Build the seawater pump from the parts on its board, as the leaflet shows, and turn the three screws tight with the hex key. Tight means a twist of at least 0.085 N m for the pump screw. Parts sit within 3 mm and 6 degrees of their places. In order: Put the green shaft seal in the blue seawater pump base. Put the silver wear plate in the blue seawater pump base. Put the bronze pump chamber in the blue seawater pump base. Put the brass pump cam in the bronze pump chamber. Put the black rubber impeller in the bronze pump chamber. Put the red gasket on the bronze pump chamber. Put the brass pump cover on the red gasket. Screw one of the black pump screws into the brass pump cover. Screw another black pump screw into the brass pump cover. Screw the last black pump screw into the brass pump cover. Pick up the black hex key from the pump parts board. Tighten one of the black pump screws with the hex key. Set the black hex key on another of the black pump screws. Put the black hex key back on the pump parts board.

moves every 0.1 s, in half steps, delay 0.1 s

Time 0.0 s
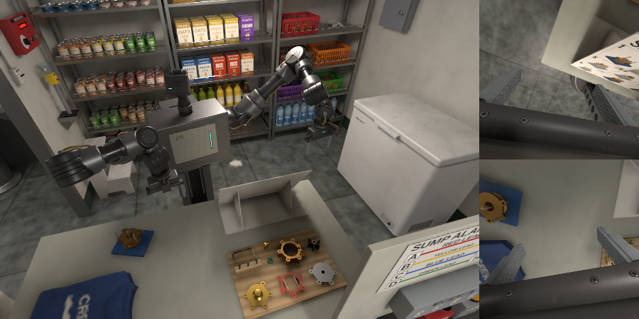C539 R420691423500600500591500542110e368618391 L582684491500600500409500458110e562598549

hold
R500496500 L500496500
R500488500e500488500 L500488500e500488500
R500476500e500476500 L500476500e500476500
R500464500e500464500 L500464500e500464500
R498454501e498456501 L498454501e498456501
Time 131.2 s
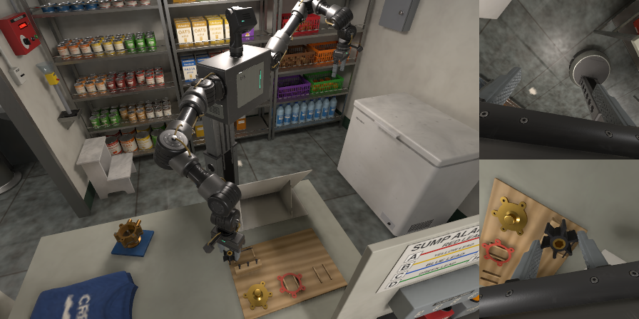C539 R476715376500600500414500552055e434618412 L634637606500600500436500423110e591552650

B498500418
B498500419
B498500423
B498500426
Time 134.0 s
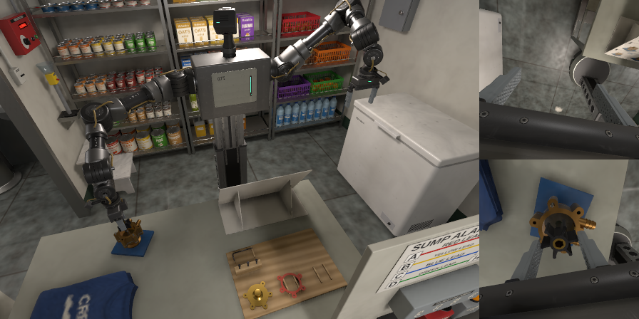C539 R366720415500600500459500591055e354621468 L628637514500600500404500473110e618552574

R503516501
hold
R500502500
hold
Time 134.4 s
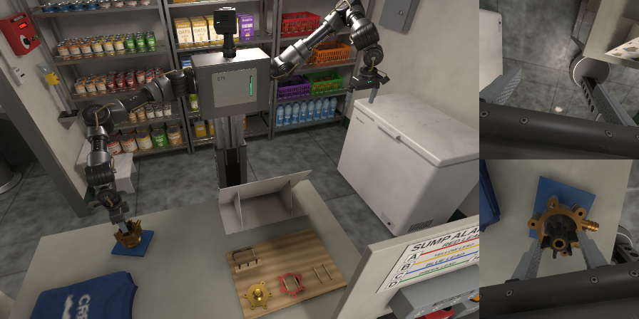C539 R367722415500600500459500591055e354622467 L628637514500600500404500473110e618552574

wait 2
R500500500
R498502501
R498506501
R499508503
R501510502
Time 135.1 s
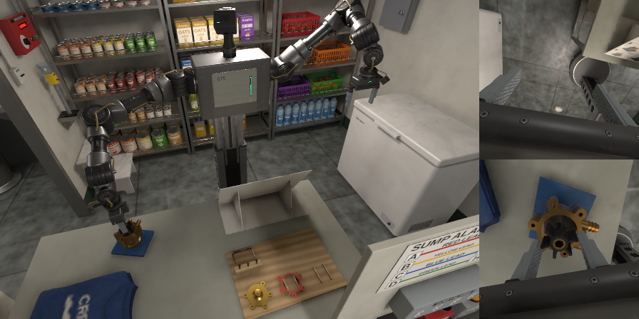C539 R366722415500600500459500591055e354622467 L628637514500600500404500473110e618552574

R500510500
R500510500
R500510500
R500510500
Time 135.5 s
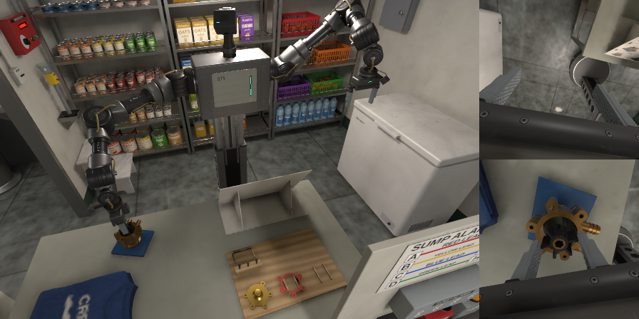C539 R366725416500600500459500591055e355623467 L628637514500600500404500473110e618552574

R500510500
R501510502
R501510502
R501510502501500502500
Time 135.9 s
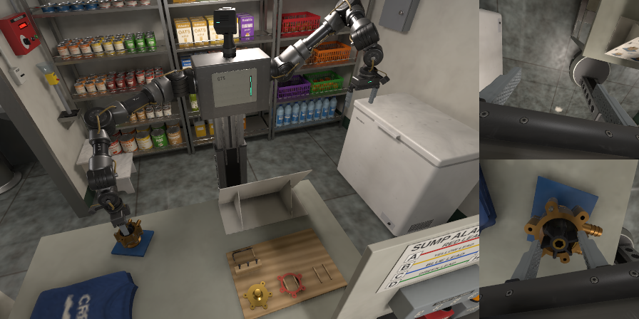C539 R366727416500600500459500591055e356625466 L628637514500600500404500473110e618552574

R500510500
R500510500
R500510500
R499510503
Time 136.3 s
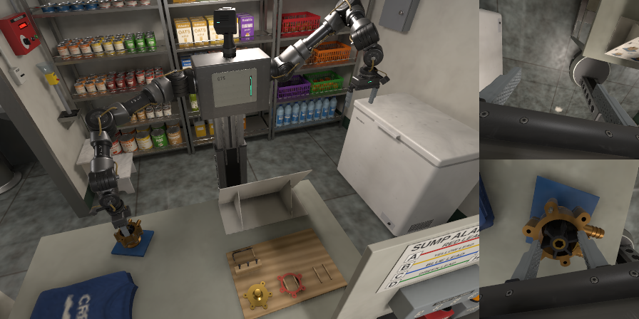C539 R366729416500600500459500591055e357626466 L628637514500600500404500473110e618552574

R498510501
R498508501
R500500500
hold
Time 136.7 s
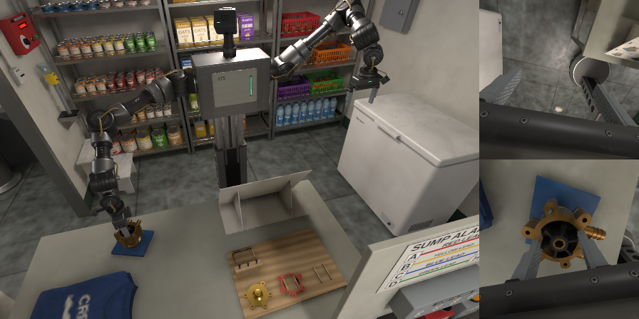C539 R366730416500600500459500591055e357626465 L628637514500600500404500473110e618552574

hold
hold
hold
hold
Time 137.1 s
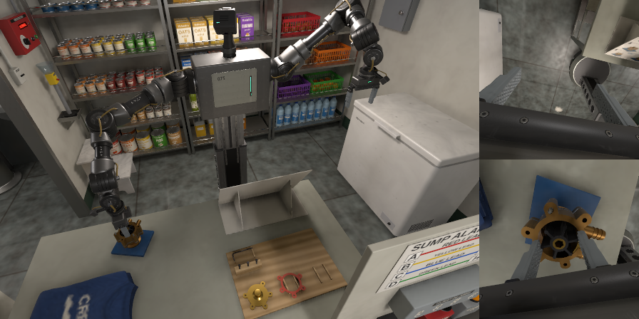C539 R366730416500600500459500591055e357626466 L628637514500600500404500473110e618552574

R498500501500500500515
R498500501500500500510
hold
R501500502
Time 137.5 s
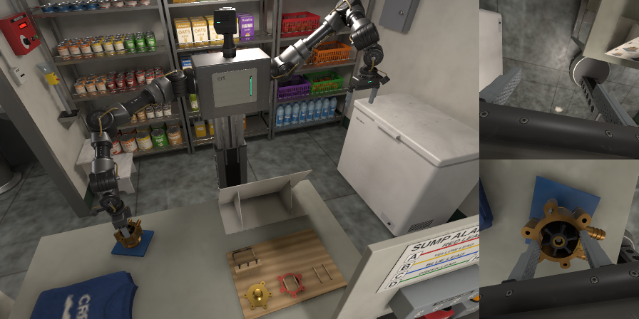C539 R366730416500600500459500591069e356626466 L628637514500600500404500473110e618552574

hold
hold
R500494500
R500484500
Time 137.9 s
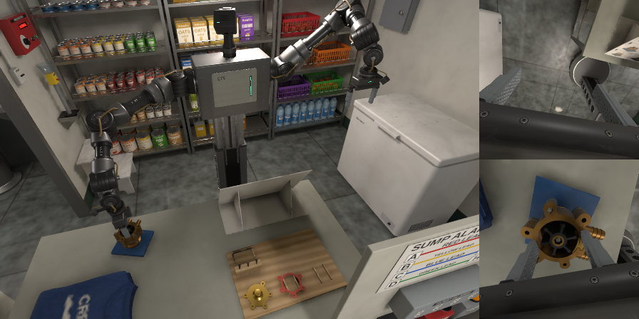C539 R366730416500600500459500591065e356626466 L628637514500600500404500473110e618552574

R500466500
R496454500500500500535
R482458499500490500500
R466472497502480499500
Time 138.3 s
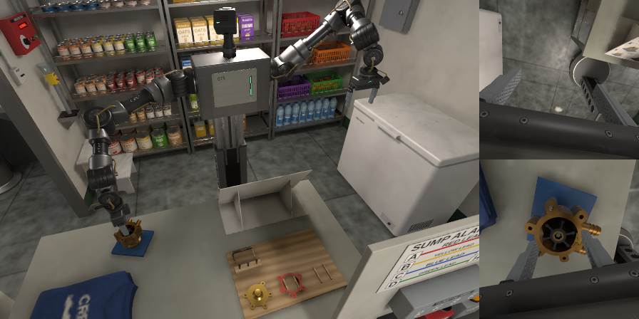C539 R366724416500600500459500591065e355623467 L628637514500600500404500473110e618552574

R452488495502472499500
R447498493499470498500
R451504493500472500500
R460502493500478500500
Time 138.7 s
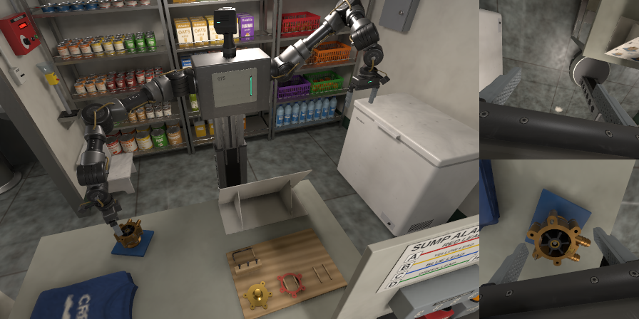C539 R358721415500600500445500583100e353621468 L628637514500600500404500473110e618552574

R474500496500484500500
R484500498500490500500
hold
hold
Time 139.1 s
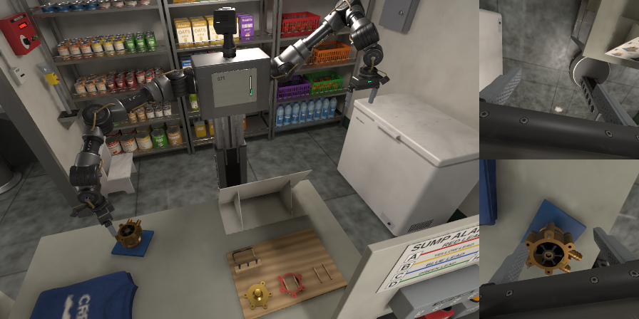C539 R352721414500600500434500576100e354622467 L628637514500600500404500473110e618552574

hold
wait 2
R499500503
hold
hold
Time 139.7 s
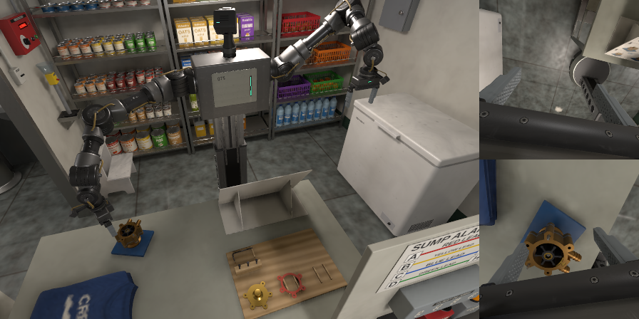C539 R352721414500600501434500576100e354622468 L628637514500600500404500473110e618552574

hold
hold
B501500505
B501500514
R502498499 B502500525
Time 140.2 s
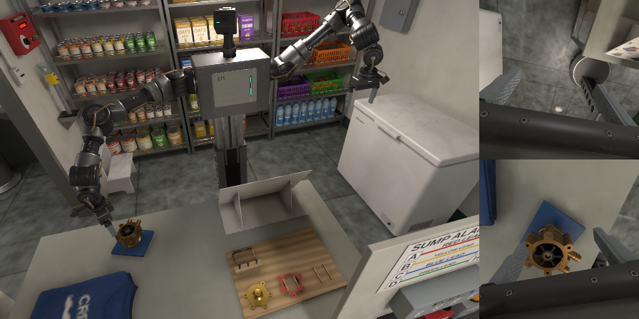C539 R352721414500600500434500575100e354622467 L628637514500600500404500473110e618552575

R504498498 L503500503 B504500535
R506498498 B505500544
B505500553
L503502501 B506500560
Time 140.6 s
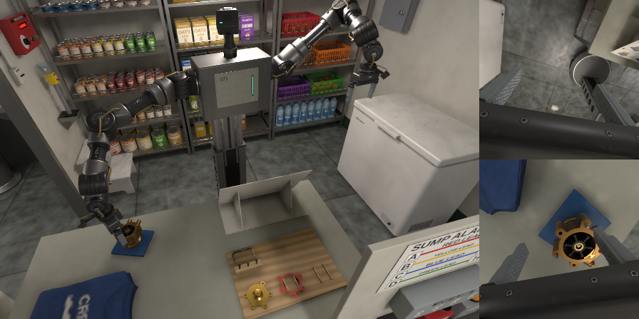C539 R368721400500600500427500569100e365622454 L633637528500600500407500464110e617552587

R501498502 B507500566
B507500572
R502498499 B508501578
L502500504 B508501580
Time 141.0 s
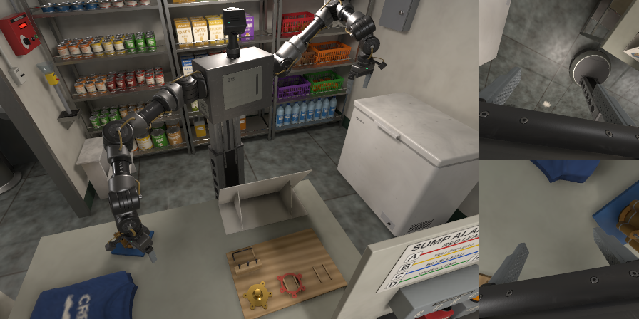C539 R409721377500600501414500551100e399622426 L640637560500600500417500444110e610552618

B509501582
B508501580
B508501579
R498500501 B508501578
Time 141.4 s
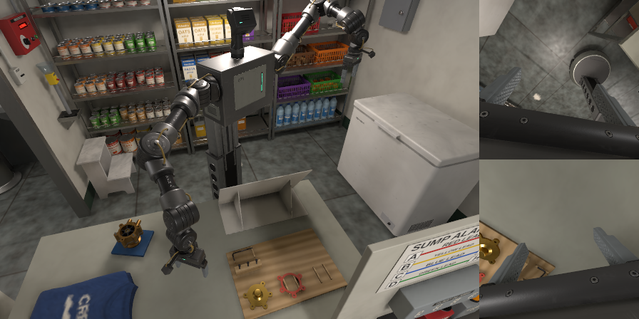C539 R453721364500600501405500531100e428622411 L640637592500600500431500428110e599552639

B508501576
B507501570
B507500563
R498500501 L499500498 B506500555
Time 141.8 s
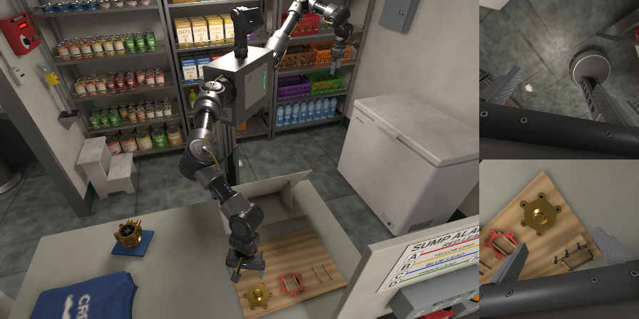C539 R506721360500600501400500507100e474622399 L630637628500600500451500413110e578552665

R496500500 B505500548
B504500540
B503500531
R497500499 L499500498 B502500520
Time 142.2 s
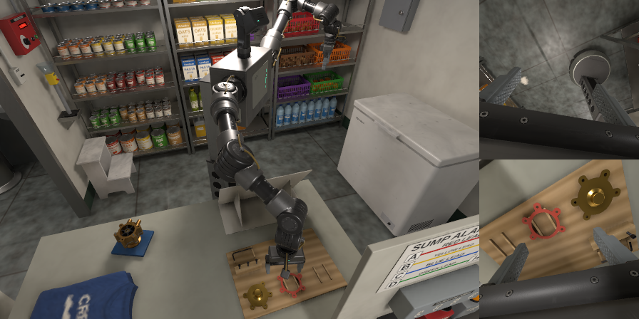C539 R532721364500600501400500495100e491622398 L622637644500600500462500408110e568552673

R497500499 L501500497 B501500510
R495500498
hold
L499498498
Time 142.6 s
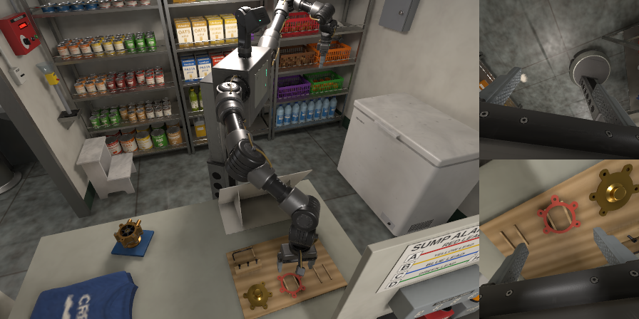C539 R539721365500600500400500491100e497622398 L620637649500600500466500406110e564552675

hold
hold
R501506502
R501518502
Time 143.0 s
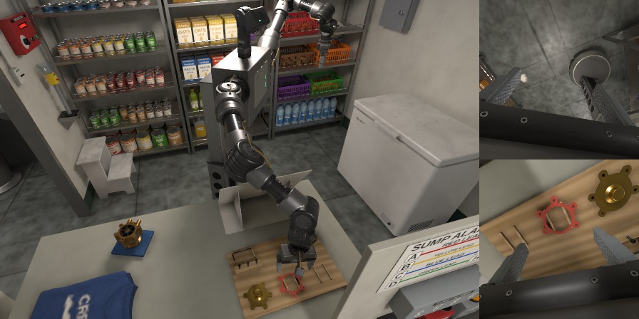C539 R539721365500600501400500491100e497622398 L620637648500600500466500406110e564552675

R501536502
R501554502
R501572502
R501584502
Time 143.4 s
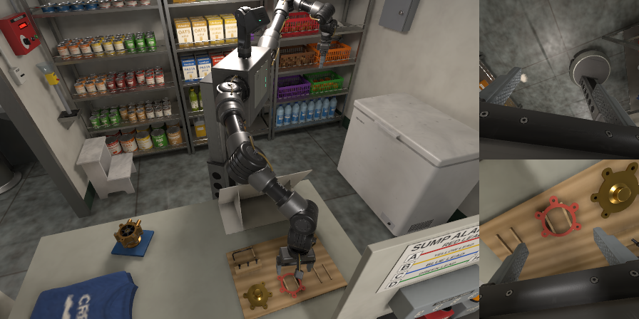C539 R539729365500600501400500491100e501628400 L620637648500600500466500406110e564552675

R501584502
R501574502
R500556500
R497540499497500499500
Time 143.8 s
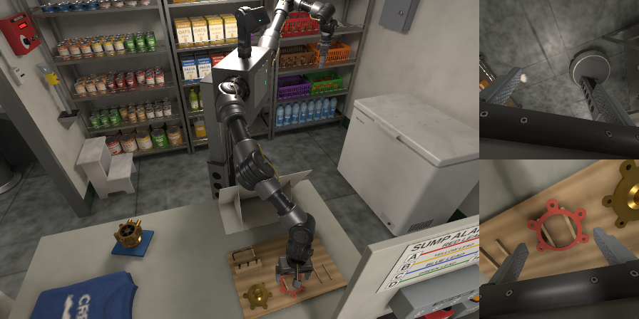C539 R540745366499600501400500491100e507639404 L620637648500600500466500406110e564552675

R498528501
R498520501
R500510500
hold
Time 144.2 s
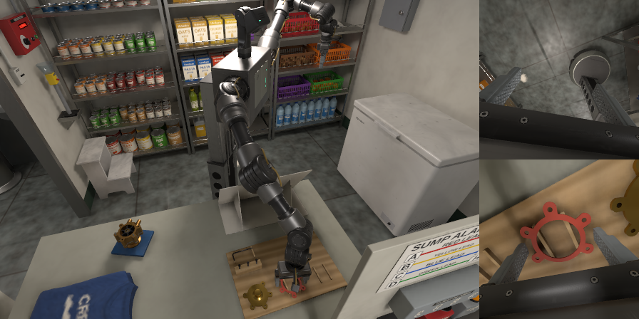C539 R539751366500600500400500491100e508642405 L620637648500600500466500406110e564552675

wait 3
R500500500
hold
hold
R502500499
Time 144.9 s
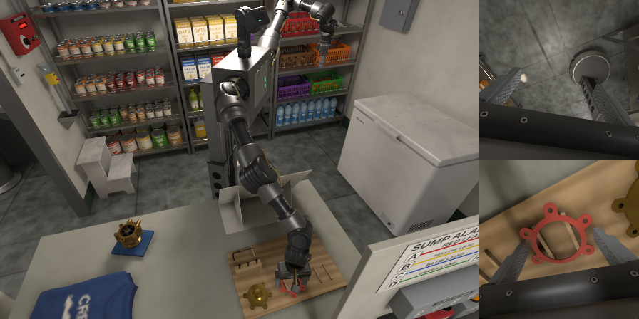C539 R539751366500600500400500491100e508642405 L620637648500600500466500406110e564552675

R502500499500500500460
R500500500500500500460
R500500500500500500460
R500500500500500500460
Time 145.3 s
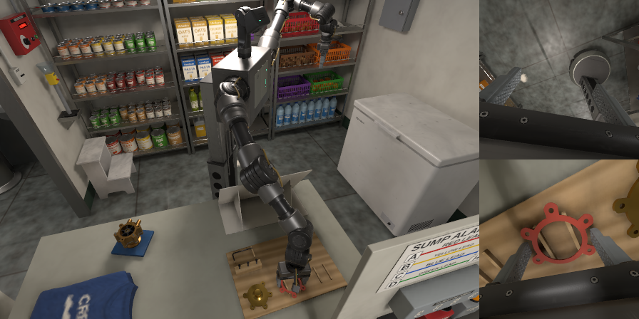C539 R540751366500600500400500491080e509643405 L620637648500600500466500406110e564552675

R500500500500500500460
R500498500500500500490
R500498500500500500490
R500492500500500500490
R498484501
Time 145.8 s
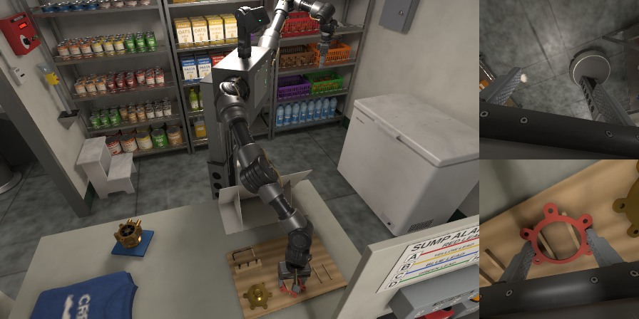C539 R540751366500600500400500491079e509643405 L620637648500600500466500406110e564552675

R500468500
R501454502
R499436503
R501426506502498499500
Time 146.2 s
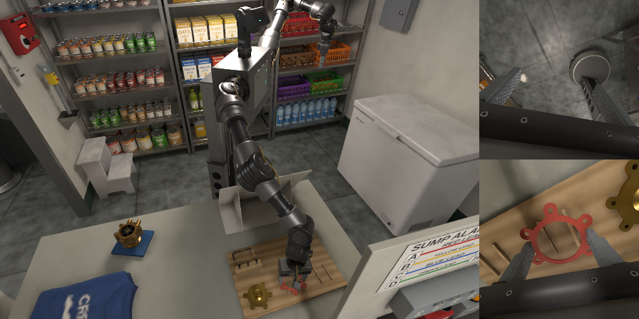C539 R540742366500600499400500491079e504635402 L620637648500600500466500406110e564552675

R504436509502484499500
R506456515501472502500
R508472518501464502500
R511476519500462500500
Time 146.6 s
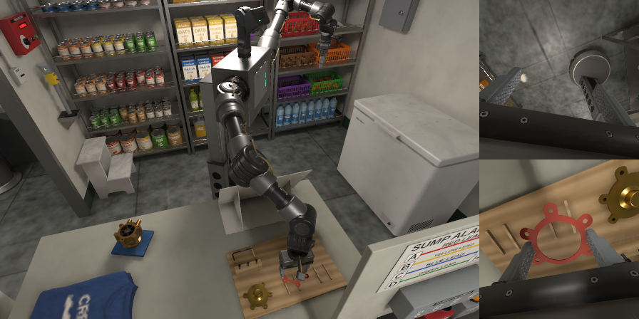C539 R541732368500600500402500478079e500629400 L619637648500600500466500406110e564552675

R510476522500462500500e493474494
R510474522500462500500e496472495
R510472522502462499500
R509472520502464499500
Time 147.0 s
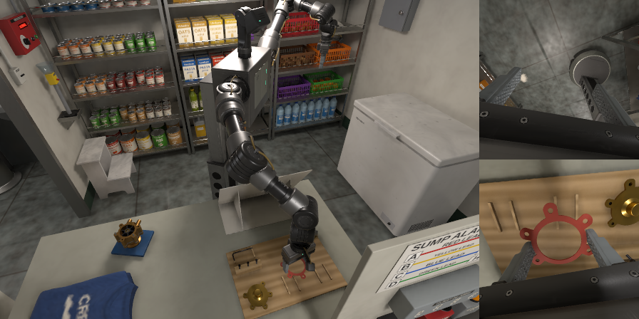C539 R543727372500600500412500453079e499624399 L620637648500600500466500406110e564552675

R509476520500464500500
R508478518500466500500
R507480517500470500500
R506484515501476502500
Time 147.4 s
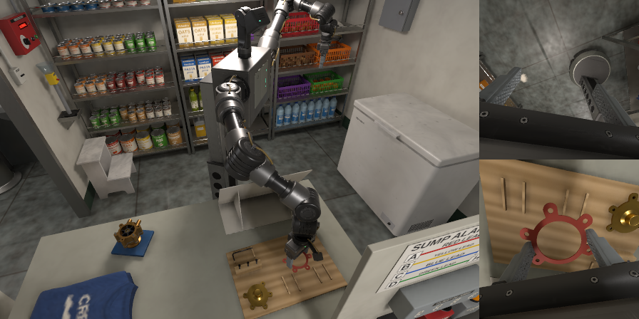C539 R544723376500600500426500433079e497620398 L620637648500600500466500406110e564552675

R505490511501484502500
R503494507500490500500
hold
hold
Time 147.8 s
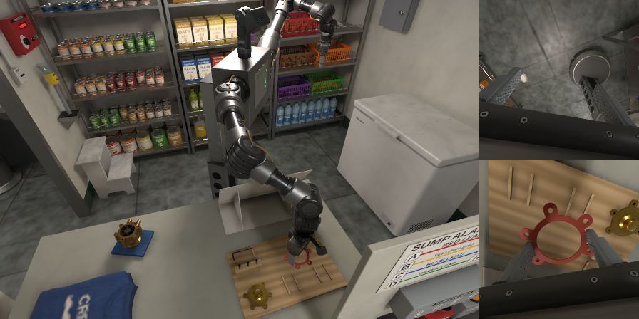C539 R545721378500600500433500426079e497618398 L620637648500600500466500406110e564552675

hold
B500500498
B499500491
B498500481
B497500470
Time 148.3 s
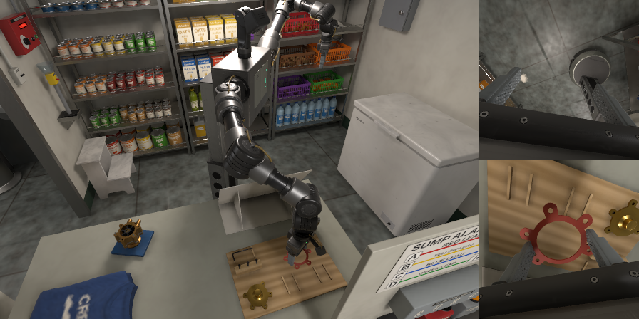C539 R544721377500600500432500426079e496618398 L620637647500600500465500406110e565552674

R497500497 L498498496 B497500461
B496500451
R497500497 L500498496 B495500444
B494500436
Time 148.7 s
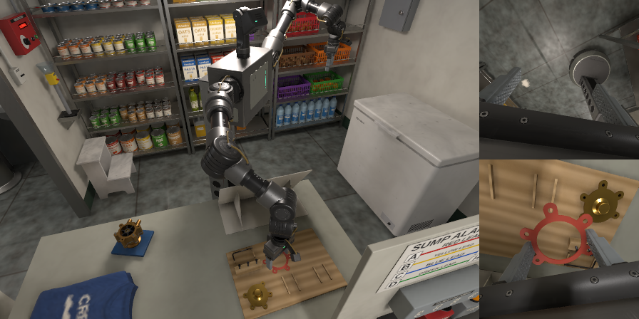C539 R517721372500600500423500436079e469618400 L630637629500600500453500412110e581552662

B494500431
R496500502 L498500501 B494500425
B493501422
L499500498 B493501419
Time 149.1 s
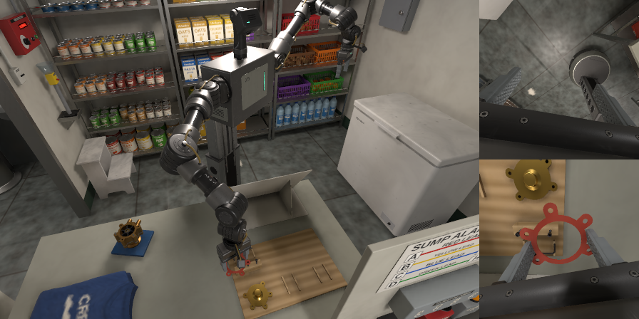C539 R481720371500600500413500451079e442618405 L638637603500600500437500422110e594552646

B493501419
B493501420
B493501420
B493501423
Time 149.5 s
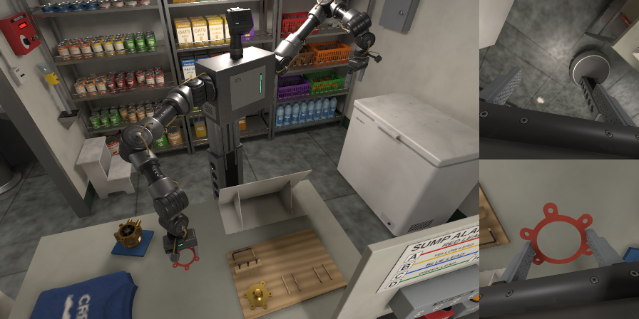C539 R433721379500600500404500473079e403618422 L642637567500600500421500439110e609552619

B493501428
B494500435
B495500442
R504498500 B496500448
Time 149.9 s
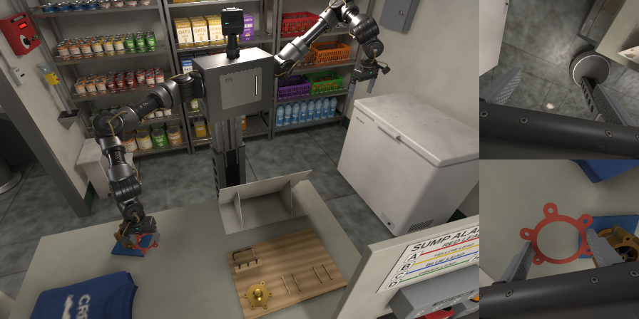C539 R389721399500600500400500497079e368618451 L636637532500600500408500460110e618552587

R504498498 L503500503 B497500457
R504498498 B497500466
B498500477
B499500486
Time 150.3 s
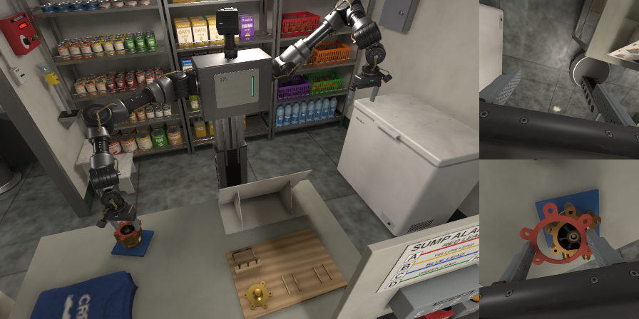C539 R370721413500600500400500509079e356618464 L631637515500600500404500471110e619552574

R504498498 L502502504
hold
R504500498
hold
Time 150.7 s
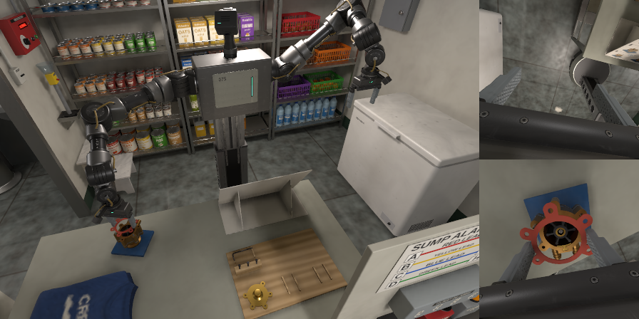C539 R367720414500600500401500511079e356618465 L630637513500600500404500473110e619552573

hold
hold
R497506503
R496510506
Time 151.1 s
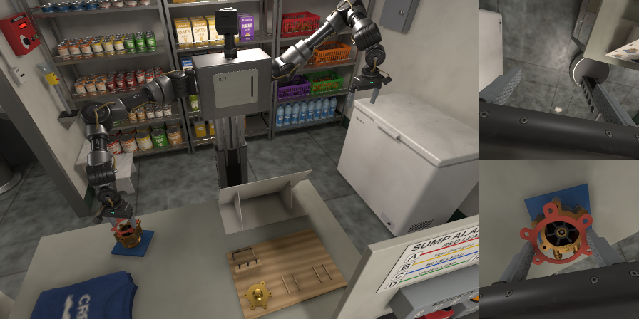C539 R367721414500600500401500511079e356618465 L630637513500600500404500473110e619552573

R494516507
R496518506
R497520503
R500516500
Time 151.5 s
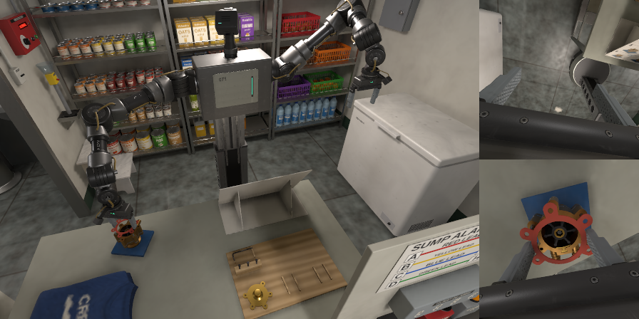C539 R367724416500600500401500511079e356620465 L630637513500600500404500473110e619552574

hold
hold
hold
hold
